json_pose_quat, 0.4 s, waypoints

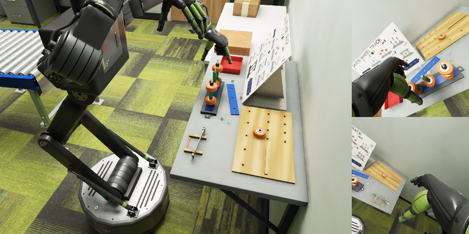R 405 -134 1281, 0 0 -100, 100 0 0, 96, tips 15 -12 123, 21 106 124, 4 106 125, -13 107 122, -28 104 102. L 458 234 985, 0 0 -100, -100 0 0, 71, tips 15 12 123, 16 -106 124, 6 -43 75, -10 -40 66, -21 -39 60. Base. Camera 595 -816 1599, -22 71 -67, 96 27 -3
{"right": {"position": [0.405, -0.134, 1.281], "rotation": [0.001, -0.707, -0.707, 0.001], "gripper": 0.096, "thumb": [0.015, -0.012, 0.123], "index": [0.021, 0.106, 0.124], "middle": [0.004, 0.106, 0.125], "ring": [-0.013, 0.107, 0.122], "little": [-0.028, 0.104, 0.102]}, "left": {"position": [0.458, 0.234, 0.985], "rotation": [0.001, 0.707, -0.707, -0.001], "gripper": 0.071, "thumb": [0.015, 0.012, 0.123], "index": [0.016, -0.106, 0.124], "middle": [0.006, -0.043, 0.075], "ring": [-0.010, -0.040, 0.066], "little": [-0.021, -0.039, 0.060]}, "base": [0.000, 0.000, 0.000]}

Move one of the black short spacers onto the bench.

{"right": {"position": [0.405, -0.134, 1.282]}, "left": {"position": [0.458, 0.263, 0.984], "gripper": 0.044, "thumb": [0.015, -0.007, 0.125], "index": [0.015, -0.085, 0.125]}}
